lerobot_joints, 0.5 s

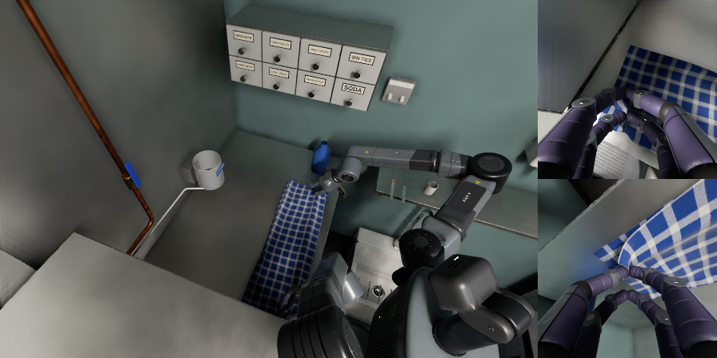R joints 65 125 -81 121 -100 48 124, 422 -598 52, 41 -23 -88, 50 87 0, 0, tips 22 -8 177, 22 11 177, -22 7 178, -22 -7 178. L joints 139 -10 -121 123 -87 67 53, 387 -32 55, 57 25 -78, 38 -92 -2, 0, tips 23 5 177, 22 -8 178, -22 -10 177, -22 9 177. Torso joints 643. Camera 364 235 1078, 22 -60 -77, -93 -36 1
{"right_j1.pos": 64.6, "right_j2.pos": 124.6, "right_j3.pos": -81.4, "right_j4.pos": 120.6, "right_j5.pos": -100.0, "right_j6.pos": 47.7, "right_j7.pos": 124.3, "right_grip.pos": 0, "right_thumb_x.pos": 22.3, "right_thumb_y.pos": -7.8, "right_thumb_z.pos": 176.7, "right_index_x.pos": 22.1, "right_index_y.pos": 11.4, "right_index_z.pos": 177.1, "right_middle_x.pos": -22.1, "right_middle_y.pos": 6.7, "right_middle_z.pos": 177.8, "right_ring_x.pos": -22.1, "right_ring_y.pos": -6.6, "right_ring_z.pos": 178.0, "left_j1.pos": 139.1, "left_j2.pos": -9.6, "left_j3.pos": -120.6, "left_j4.pos": 122.5, "left_j5.pos": -86.5, "left_j6.pos": 67.3, "left_j7.pos": 53.1, "left_grip.pos": 0, "left_thumb_x.pos": 22.5, "left_thumb_y.pos": 4.5, "left_thumb_z.pos": 177.0, "left_index_x.pos": 22.1, "left_index_y.pos": -7.8, "left_index_z.pos": 178.0, "left_middle_x.pos": -22.1, "left_middle_y.pos": -10.0, "left_middle_z.pos": 176.6, "left_ring_x.pos": -22.1, "left_ring_y.pos": 9.2, "left_ring_z.pos": 176.6, "t1.pos": 642.9}

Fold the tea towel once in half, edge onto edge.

{"right_j1.pos": 67.1, "right_j2.pos": 119.1, "right_j3.pos": -70.5, "right_j4.pos": 116.2, "right_j5.pos": -95.7, "right_j6.pos": 60.0, "right_j7.pos": 123.1, "right_grip.pos": 0, "right_thumb_x.pos": 22.3, "right_thumb_y.pos": 5.3, "right_thumb_z.pos": 170.7, "right_index_x.pos": 22.1, "right_index_y.pos": -9.6, "right_index_z.pos": 168.1, "right_middle_x.pos": -22.1, "right_middle_y.pos": -14.5, "right_middle_z.pos": 166.9, "right_ring_x.pos": -22.1, "right_ring_y.pos": 15.4, "right_ring_z.pos": 167.0, "left_j1.pos": 144.5, "left_j2.pos": -2.6, "left_j3.pos": -119.0, "left_j4.pos": 119.6, "left_j5.pos": -83.2, "left_j6.pos": 73.1, "left_j7.pos": 41.6, "left_grip.pos": 0, "left_thumb_x.pos": 22.5, "left_thumb_y.pos": -21.8, "left_thumb_z.pos": 162.0, "left_index_x.pos": 22.1, "left_index_y.pos": 31.4, "left_index_z.pos": 153.9, "left_middle_x.pos": -22.1, "left_middle_y.pos": 25.4, "left_middle_z.pos": 156.3, "left_ring_x.pos": -22.1, "left_ring_y.pos": -26.7, "left_ring_z.pos": 155.4, "t1.pos": 642.9}
